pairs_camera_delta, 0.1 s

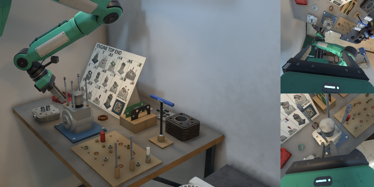R -317 19 1224, 57 72 39, 15 37 -92, 18. L -169 -445 1241, -27 95 -13, 79 14 -60, 110. Base. Camera 610, -1 -93 -38

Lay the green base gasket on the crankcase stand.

R: position x=-17 y=-36 z=-17 rotation rx=+0.1 ry=+0.0 rz=-0.1 | L: position x=-1 y=+0 z=+0 | base forward=+0 left=+0 turn_left=+0.0
